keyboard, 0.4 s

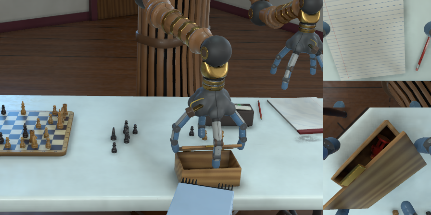R 161 708 1356, 0 100 1, -15 -1 99, 153, tips 0 -92 179, 91 0 179, 0 81 179, -94 0 178. L 542 683 1882, 0 100 0, -66 0 -76, 195, tips 0 110 179, 110 0 179, 0 -110 179, -110 0 179. Camera 811, 2 40 92, 100 -4 0

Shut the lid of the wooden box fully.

R> d2 f20 s10
